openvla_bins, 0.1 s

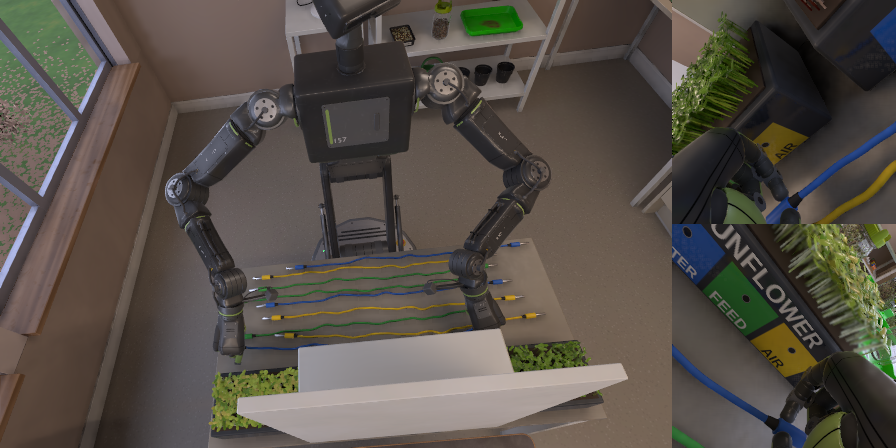R -265 340 1017, -15 55 82, 7 83 -55, 2, tips 17 34 106, 18 57 108, 6 46 62, -10 43 56, -22 42 51. L 380 276 985, 33 47 82, -21 -81 55, 2, tips 20 -33 108, 19 -56 108, 6 -43 66, -10 -40 59, -21 -39 53. Base. Camera 1035, -10 -55 -83

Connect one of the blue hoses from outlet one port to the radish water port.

128 122 121 127 122 123 0 128 128 128 128 128 128 128 128 128 128 128 128 128 128 128 126 122 122 129 135 134 0 128 128 128 128 128 128 128 128 127 129 127 128 128 128 127 128 128 128
